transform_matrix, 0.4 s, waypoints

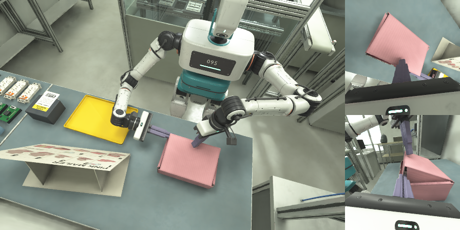R 475 -87 948, -4 97 -23, 97 -1 -23, 2. L 508 18 1012, 13 -25 -96, 62 -73 28, 0. Base. Camera 837 -46 1701, -53 -8 -84, -27 96 8
right matrix: 0.228 0.973 -0.045 0.475 0.238 -0.011 0.971 -0.087 0.944 -0.232 -0.234 0.948; gripper: 0.002
left matrix: 0.770 0.624 0.134 0.508 0.636 -0.729 -0.254 0.018 -0.061 0.281 -0.958 1.012; gripper: 0.000
base: 0.000 0.000 0.000

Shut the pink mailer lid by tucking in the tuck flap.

right matrix: 0.219 0.975 -0.043 0.470 0.230 -0.009 0.973 -0.086 0.948 -0.223 -0.226 0.948; gripper: 0.013
left matrix: 0.770 0.624 0.134 0.509 0.635 -0.729 -0.254 0.018 -0.061 0.281 -0.958 1.011
